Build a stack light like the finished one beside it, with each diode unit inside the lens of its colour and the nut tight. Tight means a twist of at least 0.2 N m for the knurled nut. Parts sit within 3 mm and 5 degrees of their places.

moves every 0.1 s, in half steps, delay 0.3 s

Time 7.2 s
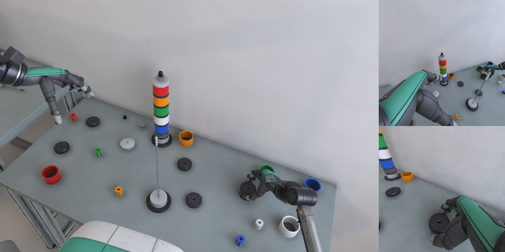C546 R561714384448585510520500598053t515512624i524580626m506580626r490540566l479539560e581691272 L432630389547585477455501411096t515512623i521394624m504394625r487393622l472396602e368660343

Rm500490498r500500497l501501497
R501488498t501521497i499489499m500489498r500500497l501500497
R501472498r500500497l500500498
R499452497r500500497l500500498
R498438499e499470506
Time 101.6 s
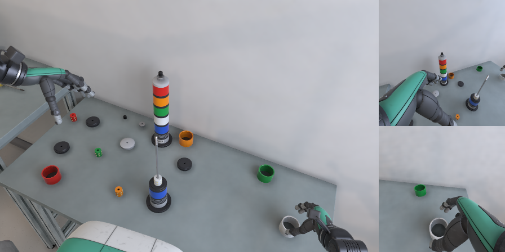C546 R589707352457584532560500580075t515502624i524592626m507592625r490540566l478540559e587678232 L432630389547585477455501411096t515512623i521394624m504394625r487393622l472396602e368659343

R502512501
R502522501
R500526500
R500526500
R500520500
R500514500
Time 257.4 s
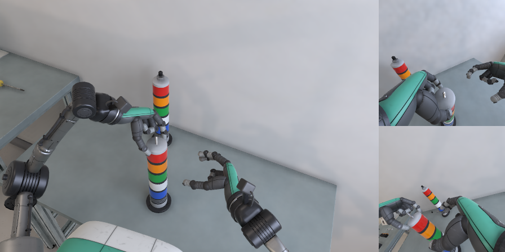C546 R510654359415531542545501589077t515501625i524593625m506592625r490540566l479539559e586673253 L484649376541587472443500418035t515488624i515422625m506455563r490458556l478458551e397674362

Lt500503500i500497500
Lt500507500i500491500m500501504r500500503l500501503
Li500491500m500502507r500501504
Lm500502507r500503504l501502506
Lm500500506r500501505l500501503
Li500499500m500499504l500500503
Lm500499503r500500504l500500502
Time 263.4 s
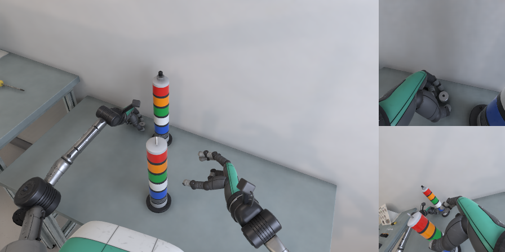C546 R510654359415531542545501589077t515501625i524593625m506592625r490540566l479539559e586674254 L462719462550586510518501402024t515480624i515426625m506456575r490460566l479461560e398696362

hold
Li500504500
Lt500497500i500504500
Lt500497500i500504500
Lt500497500i500504500
Lt500497500i500504500
Lt500497500i500504500
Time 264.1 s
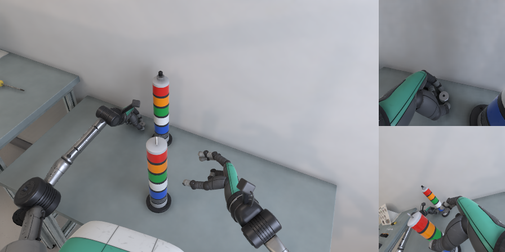C546 R510654359415531542545501589077t515501625i524593625m506592625r490540566l479539559e586674254 L462719462550586510518501402017t515475624i515430625m506456575r490460566l479461560e398696362

Lt500501500i500501500
Lt500496499i500505499m500500499r500500499l500500499
Lt500492498i501508498m500500497r500500497l501500497
hold
Lt500491498i501508498m500500497r500500497l501499497
Lm500500497r500500497l501499497
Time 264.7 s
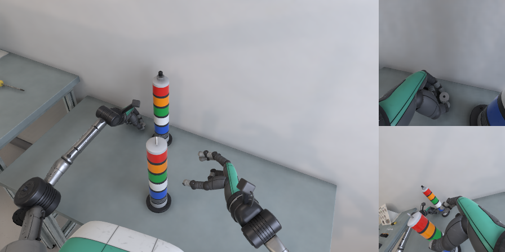C546 R510654359415531542545501589077t515501625i524593625m506592625r490540566l479539559e586674254 L462719462550586510518501402012t515472624i515435626m507456574r490460566l478461559e398696362

Li501508498m500500497r500500497
Lt501492498m500500497r500500497l500500498
hold
L500498500m500500497r500499497l500500498
L500494500
L500490500m500500497l500499498
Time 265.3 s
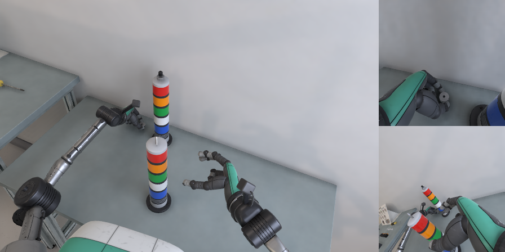C546 R510654359415531542545501589077t515501625i524593625m506592625r490540566l479539559e586674253 L462719462550586510518501402011t515472624i515435625m507456568r490460560l479460554e398696362

L500486500m500500497r499499498
L500484500
L500482500
L500480500m500499499r500498499l500499500
L500480500
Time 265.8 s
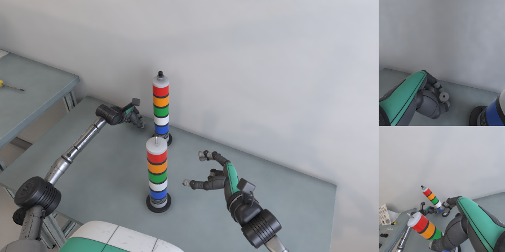C546 R510654359415531542545501589077t515501625i524593625m506592625r490540566l479539559e586674254 L462717462550586510518501402011t515471624i515435625m507456564r490459557l478459551e399696362

L501486498
hold
L498498499
hold
hold
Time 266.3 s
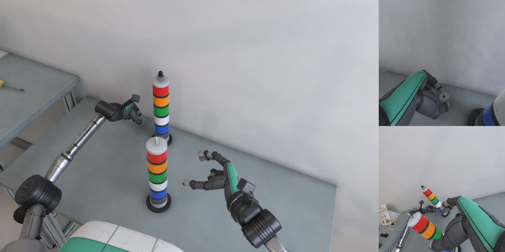C546 R510654359415531542545501589077t515501625i524593625m506592625r490540566l479539559e586674254 L462713462550586510518501402011t515471624i515435625m507455563r490457556l478458551e399694362

L498490496
L494480494
L487466490
L480456486
L477444479500502500500
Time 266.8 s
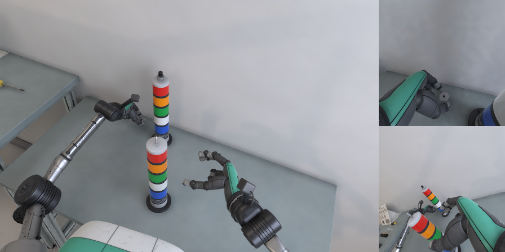C546 R510654359415531542545501589077t515501625i524593625m506592625r490540566l479539559e586674254 L462713462550586509518501402011t515471624i515435625m507455563r490457556l478458551e399694362

L476436469500504500500e470476491
L475430460500506500500
L475430452500510500500
L474436450498510499500
L477438449498510499500
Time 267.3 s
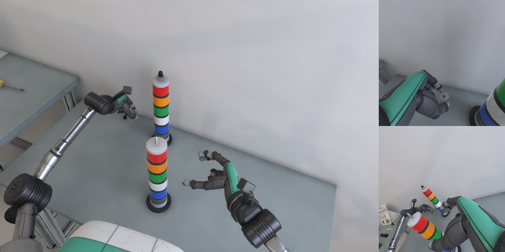C546 R510654359415531542545501589077t515501625i524593625m506592625r490540566l479539559e586674253 L456699457550586509516501401011t515471624i515435625m507455563r490457556l478458551e394691361

L480436448498510499500
L481436447500512500500
L486436445500512500500
L492440444499510502500
L500442442497510501500
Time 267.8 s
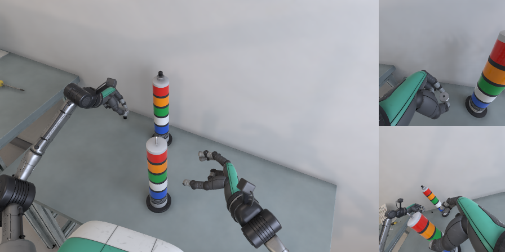C546 R510654359415531542545501589077t515501625i524593625m506592625r490540566l479539559e586674253 L451684445551586505509501400011t515471624i515435625m507455563r490457556l478458551e385686358

L505446440498512499500e485480493
Re501498498 L511448439500512500500
L516448438500512500500
L522444436500512500500
L524448433498512499500
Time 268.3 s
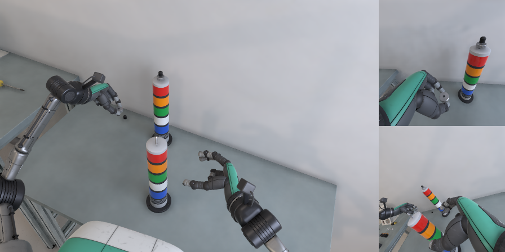C546 R510654359415531542545501589077t515501625i524593625m506592625r490540566l479539559e586674253 L449667428551586500498501400011t515471624i515435625m507455563r490457556l478458551e380682356

L525452435498512499500
L526452437500512500500
L527452435499510502500
L527450432499512502500
L526450434500512500500
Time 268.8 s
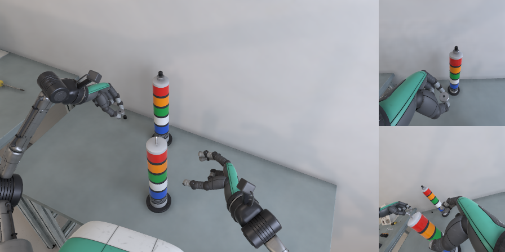C546 R510654359415531542545501589077t515501625i524593625m506592625r490540566l479539559e586673253 L454655413551586495489501401011t515471624i515435625m507455563r490457556l478458551e380678356

L525452435498512499500
L525454435498512499500
L528456438500512500500e518466501
L534460443500510500500e514460497
Re500502500 L542464449500508500500
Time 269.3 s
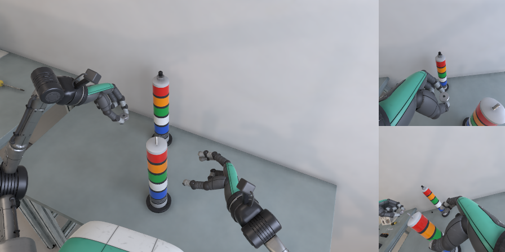C546 R510654359415531542545501589077t515501625i524593625m506592625r490540566l479539559e586673253 L461642393550586489478500402011t515471624i515435625m507455563r490457556l478458551e386672358

L555474456500506500500e535472507
L567488466e535470504
Re500500500 L568486473e527464498
L559496475
L543512486
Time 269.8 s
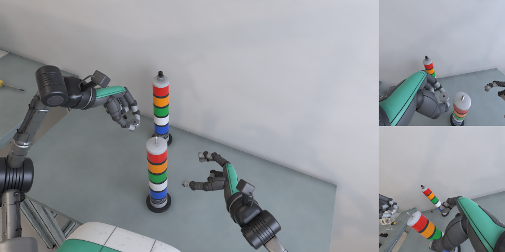C546 R510654359415531542545501589077t515501625i524593625m506592625r490540566l479539559e586674253 L472633380549586486471501404011t515471624i515435625m507455563r490457556l478458551e392664359

L526516495
L510522499
L501520498
L498512499
hold
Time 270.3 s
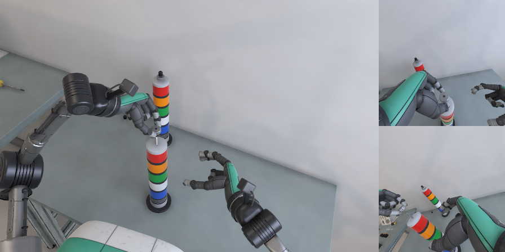C546 R511654359415531542545501589077t515501625i524593625m506592625r490540566l479539559e586674253 L484634375549586486471501404011t515471624i515435625m507455563r490457556l478458551e399659359

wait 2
L499500502
hold
L499502502
L498504499
L498504499
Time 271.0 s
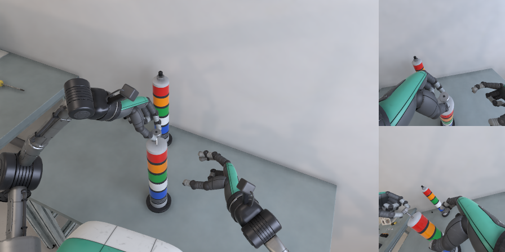C546 R510654359415531542545501589077t515501625i524593625m506592625r490540566l479539559e586674253 L484637375549586486471501404011t515471624i515435625m507455563r490457556l478458551e397661360

L501504498
L501506498
L500506500
L498504499
hold
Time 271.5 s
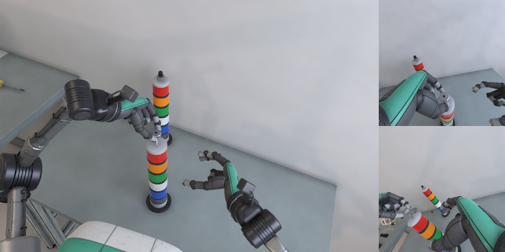C546 R510654359415531542545501589077t515501625i524593625m506592625r490540566l479539559e586674253 L484638376549586486471501404011t515471624i515435625m507455563r490457556l478458551e397662360

hold
L500498500
hold
L500500500
L500504500
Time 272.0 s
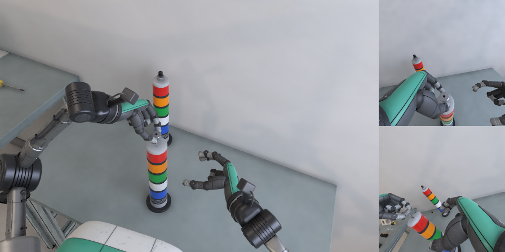C546 R510654359415531542545501589077t515501625i524593625m506592625r490540566l479539559e586674253 L484640375549586486471501404011t515471624i515435625m507455563r490457556l478458551e396663360

L500506500
L500504500
L500502500
L500502500
hold
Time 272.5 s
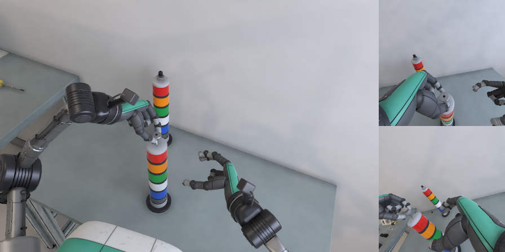C546 R510654359415531542545501589077t515501625i524593625m506592625r490540566l479539559e586674253 L484640376549586486471501404011t515471624i515435625m507455563r490457556l478458551e396663360

hold
hold
L500502500
L500504500
L500506500
L500504500
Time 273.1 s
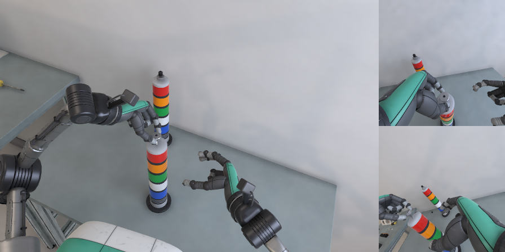C546 R510654359415531542545501589077t515501625i524593625m506592625r490540566l479539559e586674253 L484641376549586486471501404011t515472624i515436625m507455563r490457556l478458551e396663360

L500504500
hold
hold
hold
L500500500
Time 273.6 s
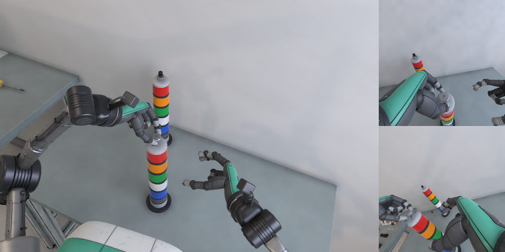C546 R510654359415531542545501589077t515501625i524593625m506592625r490540566l479539559e586674253 L484642376549586486471501404011t515472624i515436625m507455563r490457556l478458551e395664360

L500502500
L500504500
hold
L500502500
hold
hold
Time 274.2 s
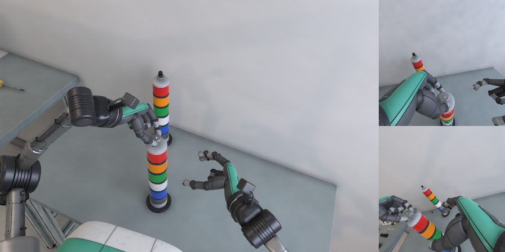C546 R510654359415531542545501589077t515501625i524593625m506592625r490540566l479539559e586674253 L484643376549586486471501404011t515472624i515436625m507455563r490457556l478458551e395665360

hold
L500502500
L500504500
L500504500
L500502500
L500502500
hold
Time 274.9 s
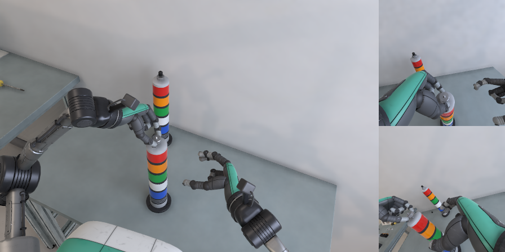C546 R510654359415531542545501589077t515501625i524593625m506592625r490540566l479539559e586674253 L484643376549586486471501404011t515472624i515436625m507455563r490457556l478458551e395665360

hold
hold
L500500500
L500502500
L500504500
hold
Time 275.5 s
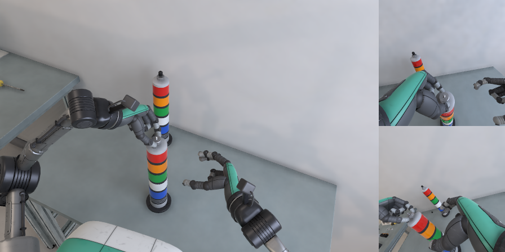C546 R510654359415531542545501589077t515501625i524593625m506592625r490540566l479539559e586674253 L484644376549586486471501404011t515472624i515436625m507455563r490457556l478458551e394665360

L500502500
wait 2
L502502501500508500500
L501502503500516500500
L501502503500526500500e495508501
Re500500500 L502502504500532500500
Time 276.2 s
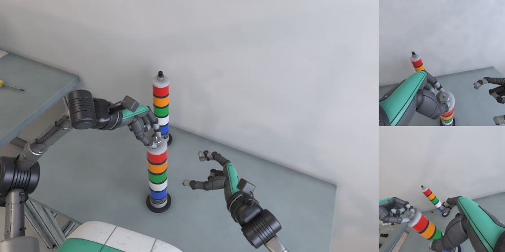C546 R510654359415531542545501589077t515501625i524593625m506592625r490540566l479539559e586674253 L484644376549586486471501404012t515472624i516436625m507455563r490457556l478458551e394666360

L502502504498536499500e504512505
Re499490495 L502494501500538500500
L502502504500538500500e520516510
L503496502501538498500
L502502504498538499500
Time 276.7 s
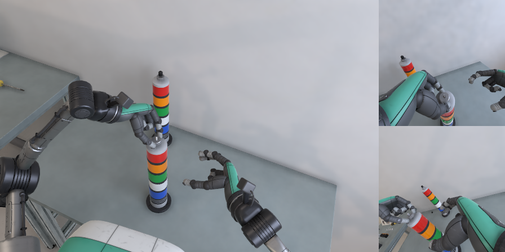C546 R510653359415530543545500589077t515501625i524593625m506592625r490540566l479539559e586674253 L484644376545586475450501414012t516473624i515437625m507455563r490457556l478458551e393667360

L503498502500538500500
L503498502500536500500
L503498502500536500500
L503500502500536500500
L503500502500538500500
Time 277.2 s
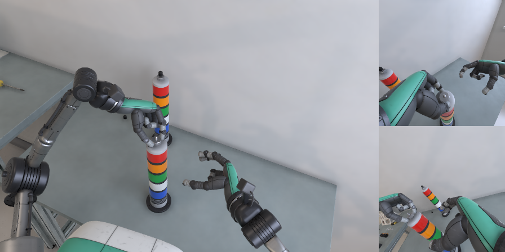C546 R510654359415531542545501589077t515501625i524593625m506592625r490540566l479539559e586674253 L484645376533586461423500436012t516473624i516436625m507455563r490457556l478458551e399670362

L503500502500538500500
L504500500500536500500
L504498500500528500500
L504498500500520500500
L503498499500512500500
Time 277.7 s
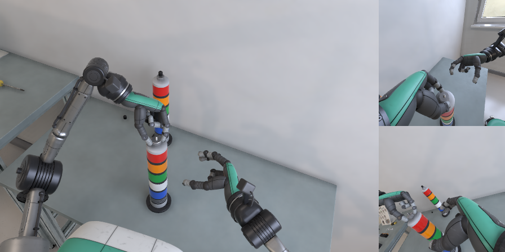C546 R510654359415531542545501589077t515501625i524593625m506592625r490540566l479539559e586674253 L484645376518586452406500465012t517473624i516436625m507455563r490457556l478458551e408669364

hold
hold
Lt499493499i501505499
Lt499498500i500502500
Lt500501500i500499500
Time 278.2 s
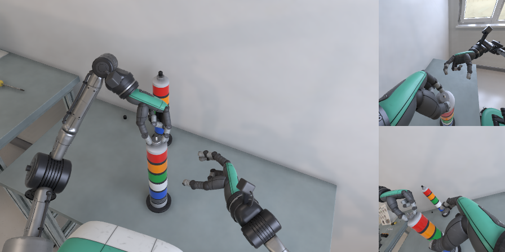C546 R510654359415531542545501589077t515501625i524593625m506592625r490540566l479539559e586674253 L485645376510586450402501481012t516473624i516437625m507455563r490457556l478458551e414668364

L500500500i500499500
Lt500501500i500498500
Lt500502500i500497500
Lt500505500i500493500m500500502r500501501l500501501
Lt500510500i500488500m500501506r500501502l500500503
Lt499508500m500502507r500502506l501502505
Lm499501507r500501504l500501503
Lm499500506r500501507l501502504
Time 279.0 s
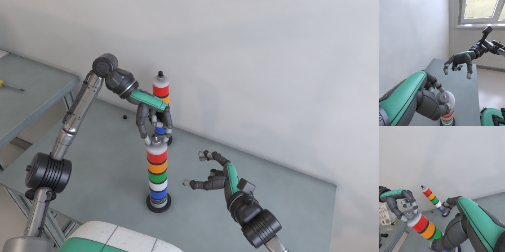C546 R510654359415531542545501589077t515501625i524593625m506592625r490540566l479539559e586674253 L485645376510586450402500481020t516478625i516430625m507455564r490457556l478459552e414668364

Lr500501505
Lr500501503l501501503
Lr500500502
Lr500500501
Ll500500501
